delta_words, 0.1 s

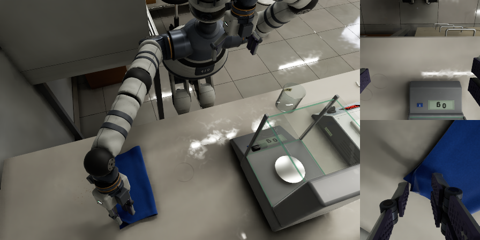R -175 721 155, 7 95 -29, 52 21 83, 30. L 168 507 599, 0 100 0, 96 0 29, 120. Camera 768, -1 83 56, 100 1 0

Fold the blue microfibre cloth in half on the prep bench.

R left 8 down 3 near 19 tipnear 5 ccw 3 tipleft 4 L right 0
